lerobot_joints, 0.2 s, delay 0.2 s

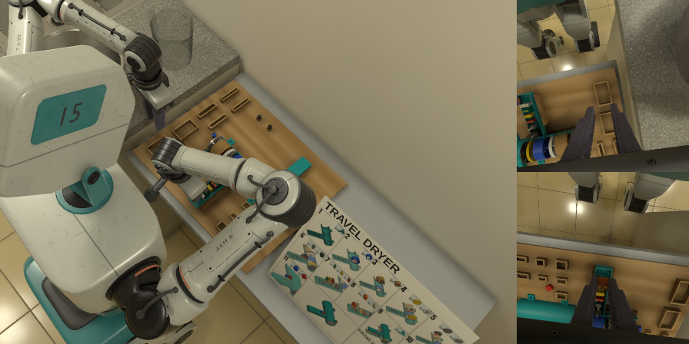R joints 120 7 -109 126 -84 65 -68, 300 2 99, 20 2 -98, -5 100 1, 19. L joints 117 55 -103 129 108 -88 72, 334 205 157, 0 0 -100, 1 100 0, 28. Torso joints 362. Base. Camera 7 -468 1279, 35 31 -89, 76 -64 7
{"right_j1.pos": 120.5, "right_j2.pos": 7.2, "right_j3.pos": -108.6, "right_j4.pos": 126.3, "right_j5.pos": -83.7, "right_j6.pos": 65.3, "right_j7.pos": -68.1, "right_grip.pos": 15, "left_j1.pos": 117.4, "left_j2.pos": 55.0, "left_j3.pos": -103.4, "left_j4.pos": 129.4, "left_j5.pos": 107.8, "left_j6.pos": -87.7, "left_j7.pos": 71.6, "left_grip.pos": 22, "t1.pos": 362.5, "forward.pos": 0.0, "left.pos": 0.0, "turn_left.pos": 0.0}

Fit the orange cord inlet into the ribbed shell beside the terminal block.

{"right_j1.pos": 118.4, "right_j2.pos": 5.7, "right_j3.pos": -111.2, "right_j4.pos": 126.3, "right_j5.pos": -87.5, "right_j6.pos": 63.8, "right_j7.pos": -66.0, "right_grip.pos": 0, "left_j1.pos": 117.4, "left_j2.pos": 55.1, "left_j3.pos": -103.4, "left_j4.pos": 129.4, "left_j5.pos": 107.8, "left_j6.pos": -87.7, "left_j7.pos": 71.6, "left_grip.pos": 22, "t1.pos": 362.5, "forward.pos": -0.3, "left.pos": 0.0, "turn_left.pos": 0.0}
